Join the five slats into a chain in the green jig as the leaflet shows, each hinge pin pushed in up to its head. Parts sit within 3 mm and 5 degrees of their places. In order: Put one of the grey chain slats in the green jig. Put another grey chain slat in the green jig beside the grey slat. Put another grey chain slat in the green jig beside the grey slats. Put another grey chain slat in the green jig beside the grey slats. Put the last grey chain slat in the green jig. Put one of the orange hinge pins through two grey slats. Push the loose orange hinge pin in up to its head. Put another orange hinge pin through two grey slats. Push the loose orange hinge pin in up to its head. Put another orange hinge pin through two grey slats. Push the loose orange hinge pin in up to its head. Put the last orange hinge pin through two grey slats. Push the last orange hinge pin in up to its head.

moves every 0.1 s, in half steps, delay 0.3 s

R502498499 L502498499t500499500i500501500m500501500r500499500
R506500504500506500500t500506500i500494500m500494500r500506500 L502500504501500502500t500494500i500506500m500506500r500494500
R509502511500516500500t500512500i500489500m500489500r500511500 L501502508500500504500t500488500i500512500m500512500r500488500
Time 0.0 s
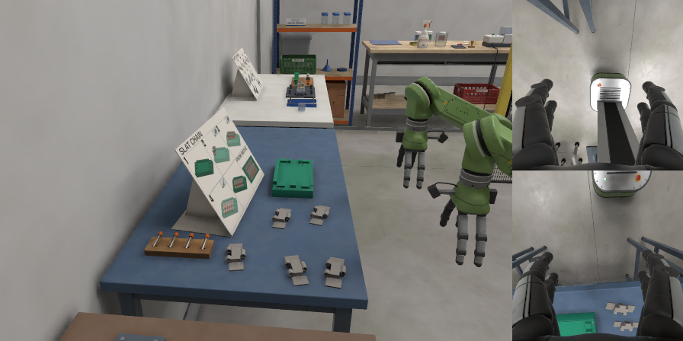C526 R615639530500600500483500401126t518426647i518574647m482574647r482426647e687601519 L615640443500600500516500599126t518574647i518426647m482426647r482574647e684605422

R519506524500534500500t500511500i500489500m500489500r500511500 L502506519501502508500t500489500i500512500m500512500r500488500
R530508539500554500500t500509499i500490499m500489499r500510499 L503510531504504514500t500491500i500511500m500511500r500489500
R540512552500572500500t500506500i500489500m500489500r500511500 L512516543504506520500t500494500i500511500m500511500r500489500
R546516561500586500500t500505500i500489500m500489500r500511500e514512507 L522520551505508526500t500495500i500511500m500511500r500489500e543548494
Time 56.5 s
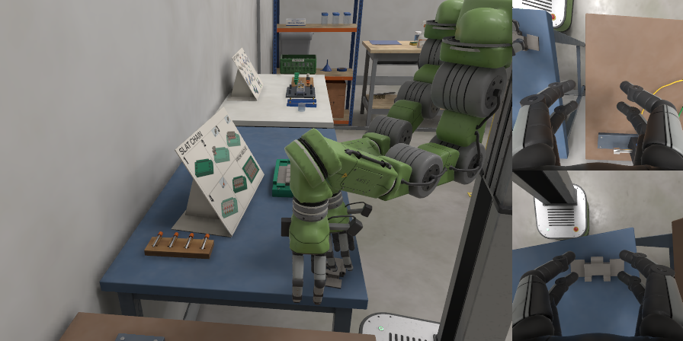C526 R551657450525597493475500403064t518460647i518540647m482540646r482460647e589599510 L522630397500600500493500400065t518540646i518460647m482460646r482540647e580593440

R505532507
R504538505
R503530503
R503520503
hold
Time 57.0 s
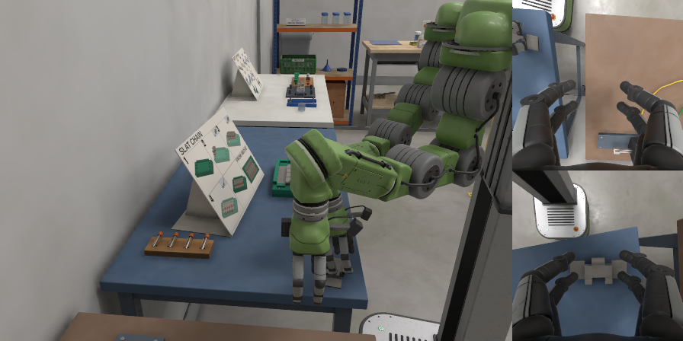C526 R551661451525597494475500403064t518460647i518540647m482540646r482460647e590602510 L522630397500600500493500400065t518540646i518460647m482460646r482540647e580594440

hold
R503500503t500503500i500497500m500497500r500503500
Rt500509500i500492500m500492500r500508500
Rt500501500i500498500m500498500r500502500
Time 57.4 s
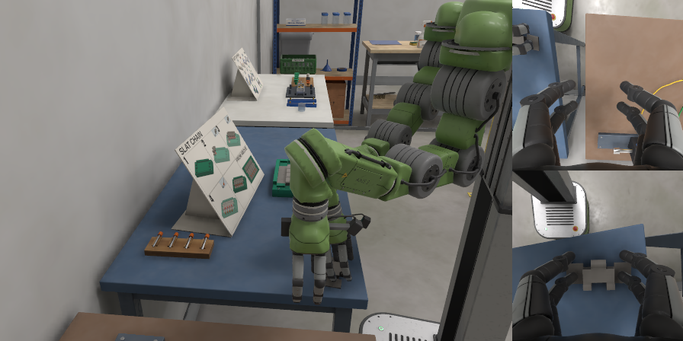C526 R551665451525597494475500403064t518460647i518540647m482540646r482460647e590603510 L522630397500600500493500400065t518540646i518460647m482460646r482540647e580593440

Rt500506499i500491499m500491499r500510499
Rt500512497i500482496m500482496r500519496
Rt500520495i500473493m500473493r500527493
Rm500475493r500524493
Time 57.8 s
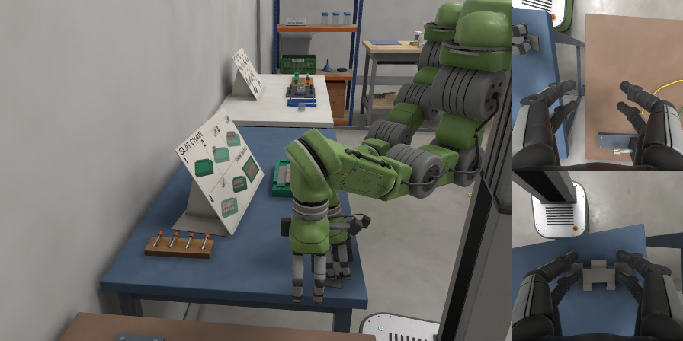C526 R551665451525597494475500403054t518466647i518535647m482535646r482464647e590603510 L522630397500600500493500400065t518540646i518460647m482460646r482540647e580593440

Rt500506498i500490497m500477494r500522494
R503496503t500489504i500516505m500497501r500503501
R503480501m500496501
R502460504r500504501
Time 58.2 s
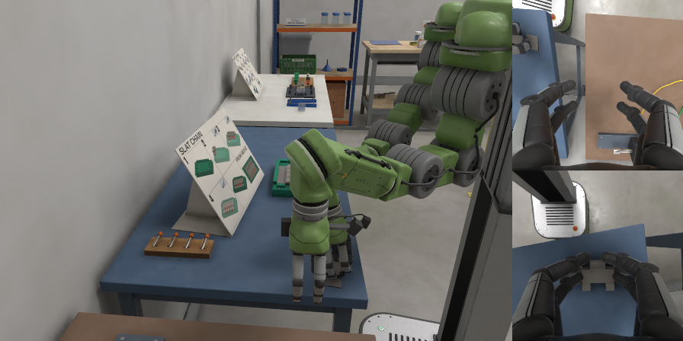C526 R551665451525597494475500403011t518483642i518511641m482531646r482469646e590603510 L522630397500600500493500400065t518540646i518460647m482460646r482540647e580593440

R499434518500494500500m500494500r500506500
R499420542500488500500i500502501m500493500r500507500
R494438577499476498500m500493499r500508499
R493472608500466496500m500492499
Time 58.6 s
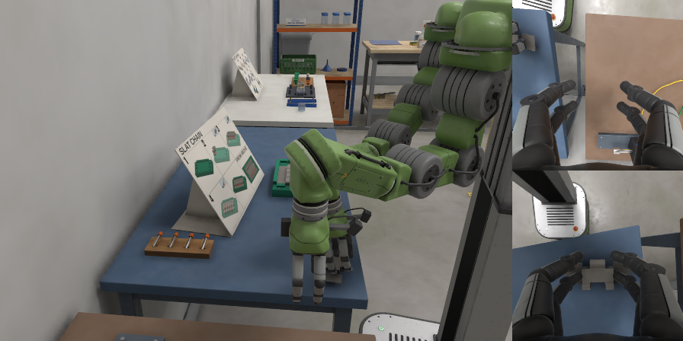C526 R551659452525597494475500403039t518472646i518527646m482532647r482467647e590603510 L522630397500600500493500400065t518540646i518460647m482460646r482540647e580593440

R488492623502460495500m500491498r500509498
R488498627504460494500r500510498
R490500627504460494500m500490498
R490500627504458494500r500511497
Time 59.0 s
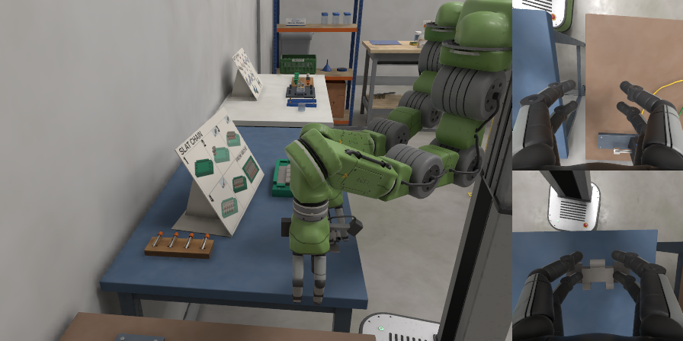C526 R549649469526596497494499400041t518471647i518528647m482532648r482468648e590604518 L522630397500600500493500400065t518540646i518460647m482460646r482540647e580593440

R488500627505458496500m500489497
R488500627505458496500r500512497
R488500627505458496500m500488497r500512497
R488502627505460496500m500487497
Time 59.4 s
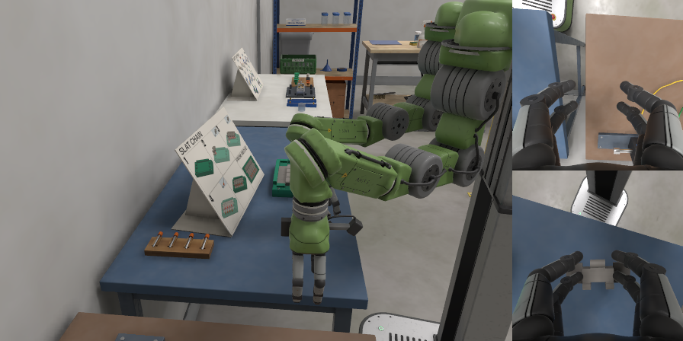C526 R546649497529596507524499403041t518471647i518528647m482532648r482468647e593597531 L522630397500600500493500400065t518540646i518460647m482460646r482540647e580593440

R489502629505460496500r500513497
R491500628505458496500m500486497e513500540
R490500627505458496500m500485496r500514496e512516538 Le497500499
R490502627505460498500
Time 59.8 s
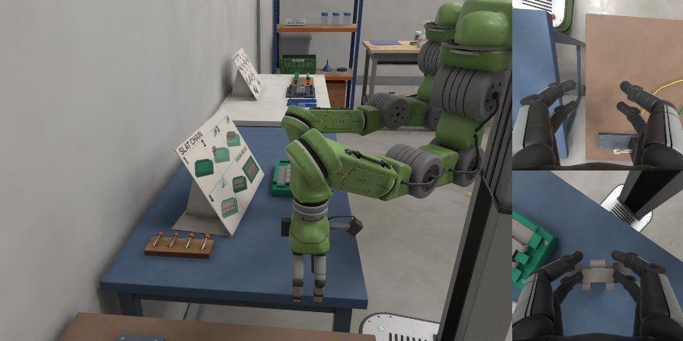C526 R543649521528595515549500413041t518471647i518528647m482532647r482469647e597592542 L522630397500600500493500400065t518540646i518460647m482460646r482540647e580593440

R488500627505460498500m500484496r500515496
R490500627505458498500r500516496
R490500627505458498500m500484496
R490500627505460498500m500483496r500517496
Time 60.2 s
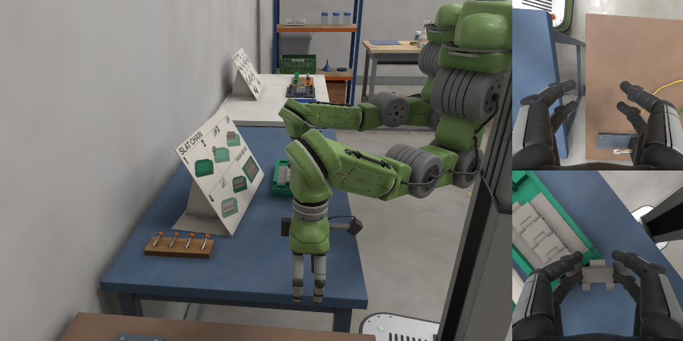C526 R540650551523594526575500434041t518471647i518528647m482531647r482468647e600593551 L522630397500600500493500400065t518540646i518460647m482460646r482540647e580593440

R489500629506460499500
R490502627506460499500m500482495r500518496
R491502620504462500500r500519496
R493500608504464500500
